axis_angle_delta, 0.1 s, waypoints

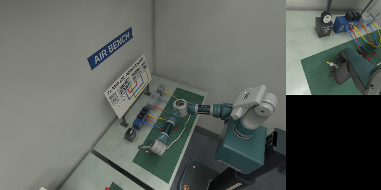R 463 202 51, 2 31 -95, 62 -75 -23, 0, tips 17 35 105, 19 56 107, 7 45 63, -10 42 56, -22 42 51. Base. Camera 225 516 1081, 41 -54 -74, -84 -55 -7

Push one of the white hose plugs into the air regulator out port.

position: 1.4 -0.7 0.1; rotation: 0.14 0.23 -0.96 7.5; thumb: 0.3 1.7 -1.0; index: 0.4 -1.6 -1.2; middle: 0.0 0.0 0.0; ring: 0.0 -0.1 0.0; little: 0.1 -0.1 0.1
base: 0.0 0.0 0.0
